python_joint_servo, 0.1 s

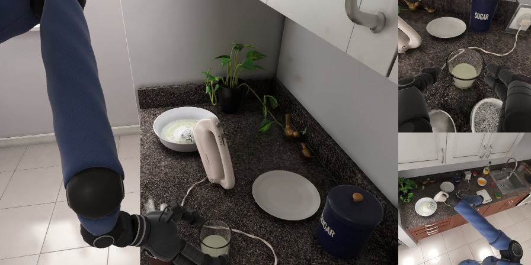R joints 102 11 120 120 59 -58 -93, 593 -781 71, 66 -44 -60, -56 -83 0, 100, tips 0 -63 177, 15 59 178, -15 59 178. Torso joints 779. Camera 252 -1006 677, 66 48 -58, 58 -81 -1
arm.servo_j([1.784, 0.192, 2.101, 2.086, 1.022, -1.010, -1.630])
arm.gripper.move(0.100)
arm.move_thumb(0.000, -0.063, 0.177)
arm.move_index(0.015, 0.059, 0.178)
arm.move_middle(-0.015, 0.059, 0.178)
torso.move(0.779)

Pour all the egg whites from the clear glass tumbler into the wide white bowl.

arm.servo_j([1.771, 0.181, 2.115, 2.060, 0.948, -1.010, -1.552])
arm.gripper.move(0.087)
arm.move_thumb(0.000, -0.052, 0.177)
arm.move_index(0.015, 0.054, 0.178)
arm.move_middle(-0.015, 0.054, 0.178)
